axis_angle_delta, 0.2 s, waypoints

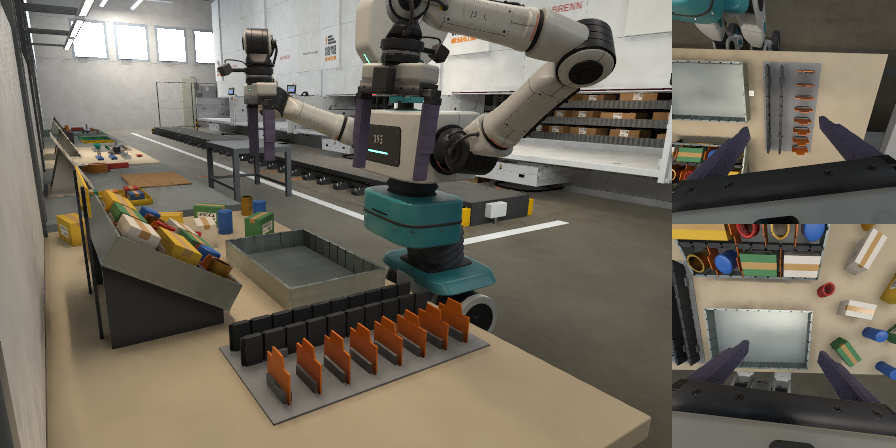R 432 -84 1136, 0 0 -100, 0 -100 0, 128. L 338 372 1154, 8 -3 -100, -29 95 -5, 128. Base. Camera 747 1058 1259, -40 -88 -25, -91 41 1

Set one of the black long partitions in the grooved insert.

right position: 0.0 0.0 0.0; rotation: -0.90 -0.43 -0.11 0.1
left position: -1.3 3.2 -1.9; rotation: -0.35 -0.04 0.94 5.1
base: 0.0 0.0 0.0
